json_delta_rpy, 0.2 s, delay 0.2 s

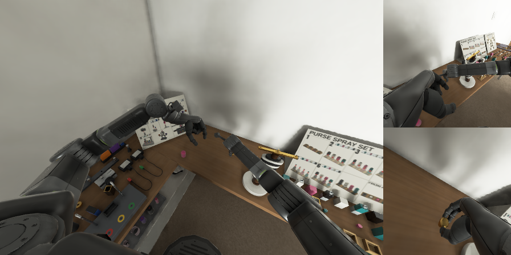R 627 -99 828, 0 0 -100, 88 -48 0, 19, tips 15 29 124, 23 64 125, 5 61 125, -10 41 58, -21 40 53. L 434 84 1106, -28 -47 -84, -86 52 0, 23, tips 15 -21 125, 15 -73 126, 6 -43 74, -10 -40 66, -21 -39 60. Base. Head 15 42. Camera 74 23 1495, 72 19 -66, 26 -97 0

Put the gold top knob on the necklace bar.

{"right": {"position": {"x": 12.1, "y": 15.1, "z": 34.6}, "rotation": {"roll": -0.2, "pitch": 0.1, "yaw": 7.8}, "grip": 0.04, "ring": {"ring_x": -0.9, "ring_y": 1.0, "ring_z": -1.3}}, "left": {"position": {"x": 0.1, "y": 0.4, "z": -0.1}, "grip": 0.24}}
